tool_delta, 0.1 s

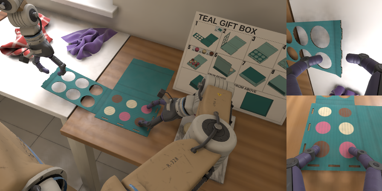R 55 693 504, -68 67 28, 38 0 92, 59, tips 0 -38 146, 0 38 147. L -292 655 644, 20 98 -8, -90 22 37, 43, tips 0 30 130, 0 -30 130. Base. Camera 710, 5 76 65, 100 -6 0

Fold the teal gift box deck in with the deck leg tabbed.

R493498509500499500502t500497500i500499501 L500500500500500500499t500500500i500500500 B500500500
